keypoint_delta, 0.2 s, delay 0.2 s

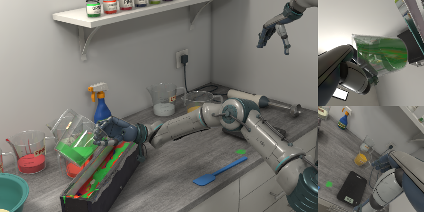R 380 443 1550, 0 100 0, -65 0 76, 93, tips 15 -10 122, 21 103 119, 4 105 123, -13 105 119, -28 101 98. L -210 625 1239, -47 -11 -88, 81 35 -47, 0, tips 16 -40 121, 22 -52 120, 4 -55 122, -12 -59 118, -27 -56 107. Camera 854, -2 38 92, 100 4 0

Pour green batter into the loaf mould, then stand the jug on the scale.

R500500500 L500514501499474503500474505t504469482i499508497m501510495r500502499l501501500
